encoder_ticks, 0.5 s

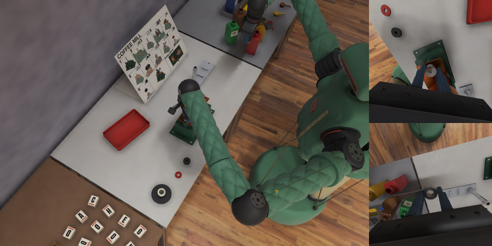R joints 116 67 -84 130 -62 106 -91, 509 -303 241, 0 0 -100, 38 93 0, 34. L joints 114 40 -103 105 108 -88 -84, 741 136 142, 0 0 -100, 54 -84 0, 26. Torso joints 481. Camera 691 897 1384, 4 -51 -86, -99 -15 4
3372,2816,1093,3529,1340,3251,1015,34,3343,2507,881,3248,3275,1043,1089,26,481

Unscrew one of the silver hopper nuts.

3374,2815,1094,3529,1342,3253,1016,0,3389,2497,830,3248,3300,1073,1610,0,479
